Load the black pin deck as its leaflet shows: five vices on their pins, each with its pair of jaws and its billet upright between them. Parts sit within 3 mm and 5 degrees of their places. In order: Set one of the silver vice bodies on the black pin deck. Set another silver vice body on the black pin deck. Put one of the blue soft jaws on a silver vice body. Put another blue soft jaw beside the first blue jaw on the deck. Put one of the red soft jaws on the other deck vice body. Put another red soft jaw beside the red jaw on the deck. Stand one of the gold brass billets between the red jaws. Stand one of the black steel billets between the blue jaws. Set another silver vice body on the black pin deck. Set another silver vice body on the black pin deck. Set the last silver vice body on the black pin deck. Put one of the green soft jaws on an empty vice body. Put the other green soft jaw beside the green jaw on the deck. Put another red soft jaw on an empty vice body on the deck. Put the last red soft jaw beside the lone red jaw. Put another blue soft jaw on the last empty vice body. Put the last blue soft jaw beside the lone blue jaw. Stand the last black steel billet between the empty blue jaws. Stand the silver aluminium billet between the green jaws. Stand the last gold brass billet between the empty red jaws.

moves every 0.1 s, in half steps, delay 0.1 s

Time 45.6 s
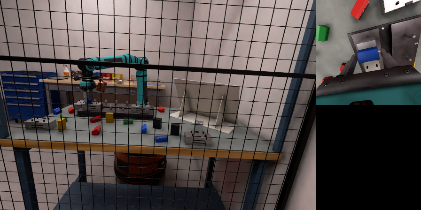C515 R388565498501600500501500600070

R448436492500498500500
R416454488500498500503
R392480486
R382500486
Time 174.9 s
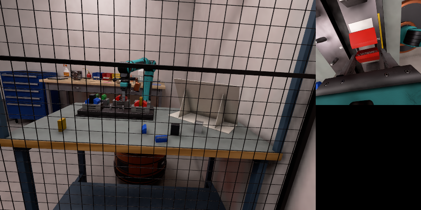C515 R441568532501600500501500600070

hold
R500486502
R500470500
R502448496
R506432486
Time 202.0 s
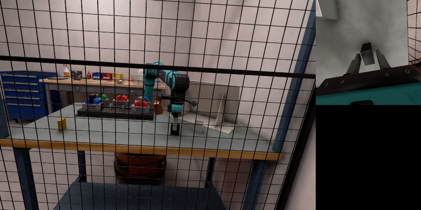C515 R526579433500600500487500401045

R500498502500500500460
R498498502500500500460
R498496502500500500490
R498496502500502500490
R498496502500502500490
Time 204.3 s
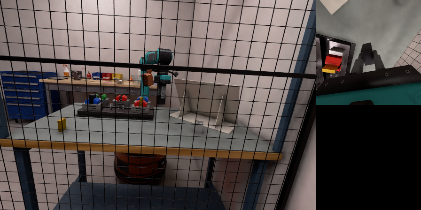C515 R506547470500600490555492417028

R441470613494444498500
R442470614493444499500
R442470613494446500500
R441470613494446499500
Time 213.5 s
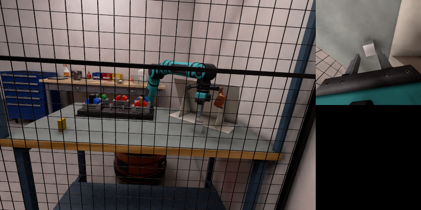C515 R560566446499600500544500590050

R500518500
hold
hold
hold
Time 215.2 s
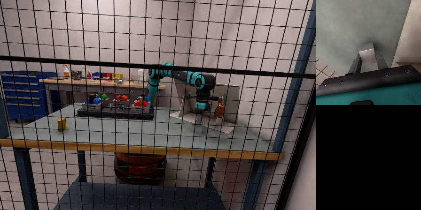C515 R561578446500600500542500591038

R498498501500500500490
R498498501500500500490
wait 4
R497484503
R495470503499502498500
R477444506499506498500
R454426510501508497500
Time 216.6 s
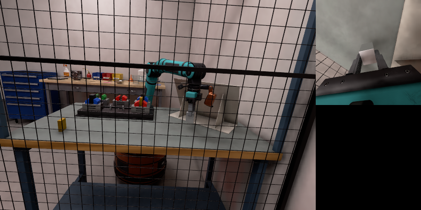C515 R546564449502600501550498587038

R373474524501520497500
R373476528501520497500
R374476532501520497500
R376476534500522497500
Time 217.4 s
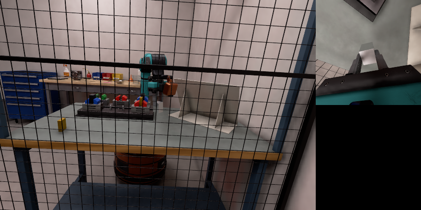C515 R501556460507600500571495570037

R381476550500524500500
R383478555500524500500
R385478556500524497500
R387476558500524497500
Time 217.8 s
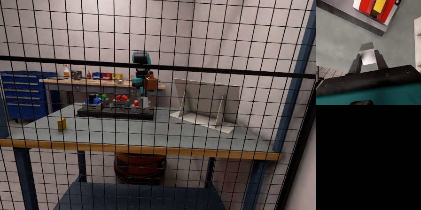C515 R479552469509600499581494558037

R388476561499526497500
R390476566500526500500
R390476571499524497500
R395478574499524497500
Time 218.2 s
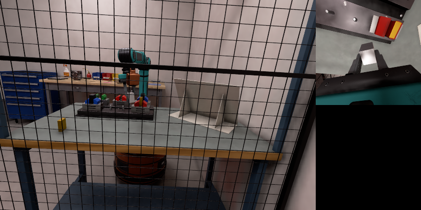C515 R458549480511599497589492544037

R397480578499524497500
R399480579500524500500
R403480581500524500500
R405480584498522499500
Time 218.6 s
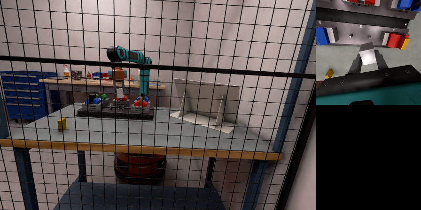C515 R439546494512599495595490530037

R405482585499522498500
R404482585499520498500
R404482586500520498500
R403482586500520500500
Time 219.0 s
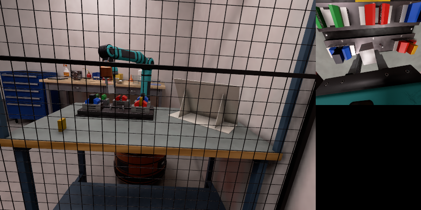C515 R419543511514599491598488515038

R402482587500518502500
R404488586502516502500
R411500579502514502500
R424512568502512500500
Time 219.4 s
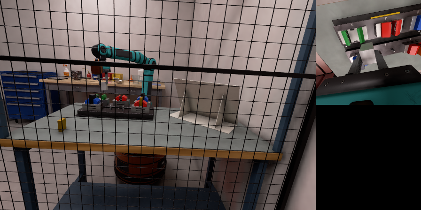C515 R401541526512599490599488504038

R448522546500510500500
R472528526
R490526510
R498518504
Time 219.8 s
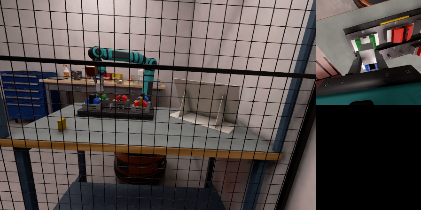C515 R394546532512599489599488499038

R502512502500500502500
R502508502
R502504502
hold
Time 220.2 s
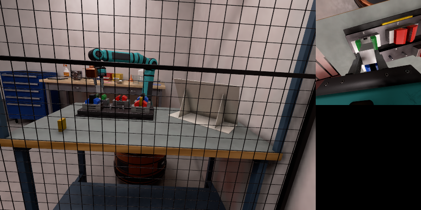C515 R394549532511599490599489499038

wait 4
R504496504
hold
hold
hold
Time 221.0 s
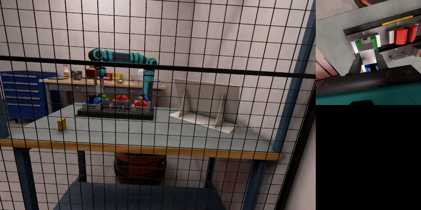C515 R394549533511599490599489499038

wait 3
R502498500
R504502498500502498500
R502504498
R500504500
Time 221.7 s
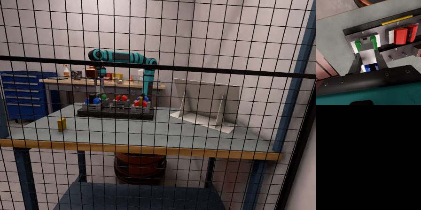C515 R394550532512599490599488499038

R498502502
R498502502
R498502502
R498504502500500502500
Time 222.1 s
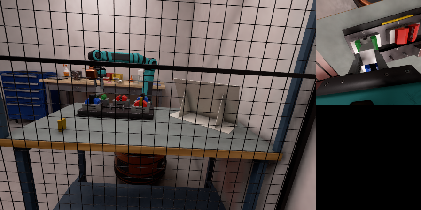C515 R394551532512599490599488499038

R500504502500500506500
R504504502500500510500
R508502504500500512500
R508502504498500514500
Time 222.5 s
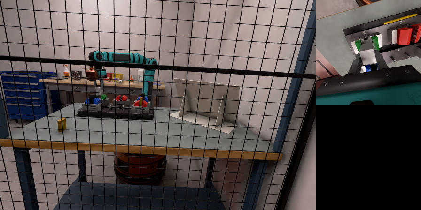C515 R394552532508599490600492499038

R508504502498500512500
R506506502500500510500
R506508502500500506500
R502510504
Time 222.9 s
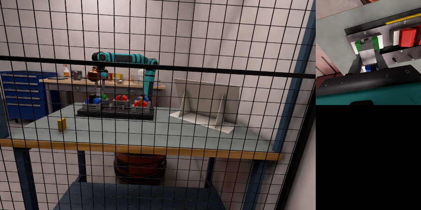C515 R395554532501599490600499498038

R502510504
R500510504
R502510502
R502510502
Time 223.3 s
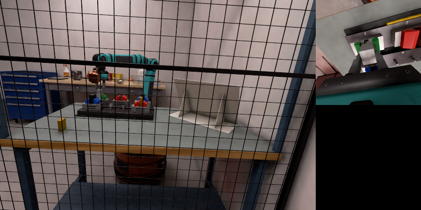C515 R395556532500599490600499499038

R502508504
hold
R500500506500500500500
R500498506502500500500
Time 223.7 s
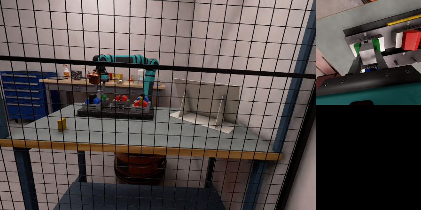C515 R395558532500599490600499498038

R500498506504500500500
R502498502508500500500
R502500498512500500500
R502502496516500500500
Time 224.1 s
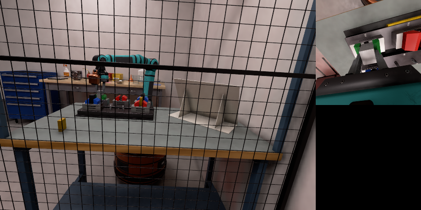C515 R395559532500600493600499498038

R502502496514500500500
R502500498
hold
hold
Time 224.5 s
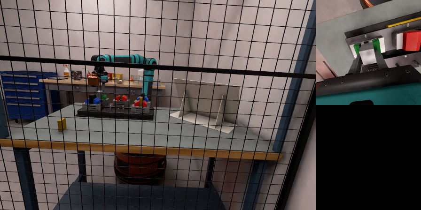C515 R395559531500600501600500498038

R502500502500500500515
hold
hold
R500498502
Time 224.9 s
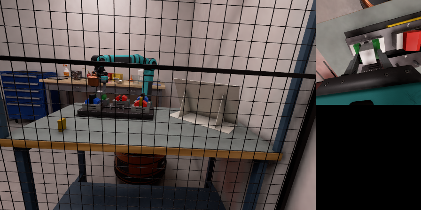C515 R395560531500600501600500498053

hold
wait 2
R502484502
R502470498
R500452482
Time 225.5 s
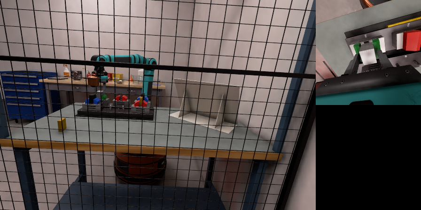C515 R395559531501600501600499498053

R495442458498498500500
R491450424
R487466396500498500483
R485486380500498500500
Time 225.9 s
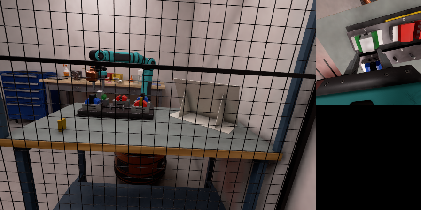C515 R394550524500600500600500499053

R488498374500496500500
R490504374
R489506372500496500500
R490508372498496500500
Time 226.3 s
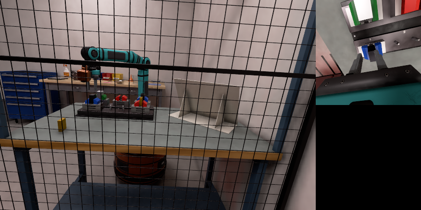C515 R392549501500600501600500501036

R488510374498496500500
R487508376498496500500
R486508375
R487508371498496500500
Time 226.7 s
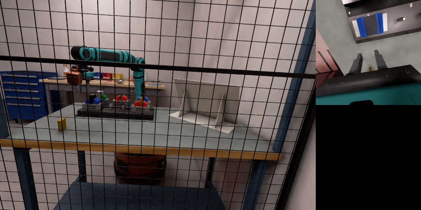C515 R389551474500600501600500504036

R486510371498496502500
R488516371
R487522375500496500500
R487534381
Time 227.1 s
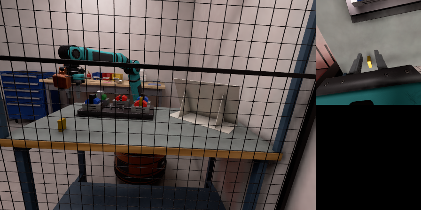C515 R386553453500600500600500506036

R489548391498496500500
R492560417
R496562446
R498552474
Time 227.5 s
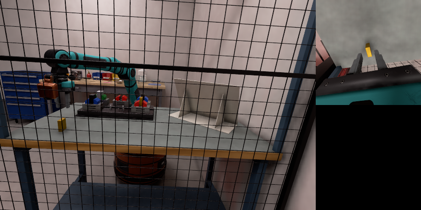C515 R384563431500600500600500508036

R503536492
R502518500
R502504502500498500500
hold
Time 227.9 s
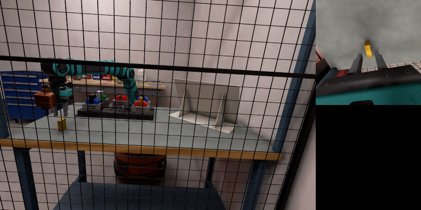C515 R384570429500600500600500508036

R502498502
hold
hold
R502506502
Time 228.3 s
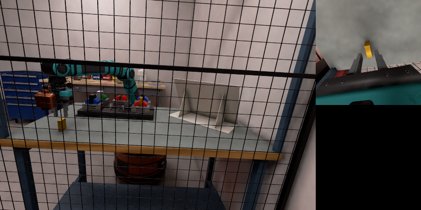C515 R384570429500600500600500509036

R502520500
R504534500
R504540500
R502534502
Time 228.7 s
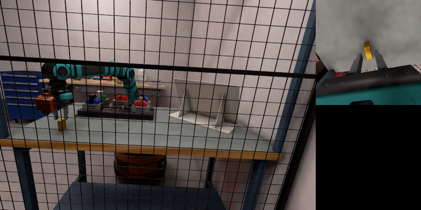C515 R384576428500600500600500509036

R502522502
R502510504
R502502502
hold
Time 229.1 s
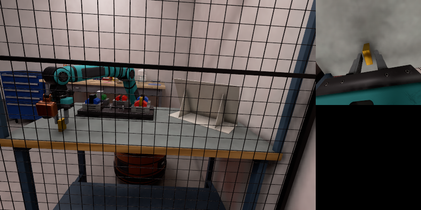C515 R384579428500600500600500509036

R502498502500500500465
R502496502
hold
hold
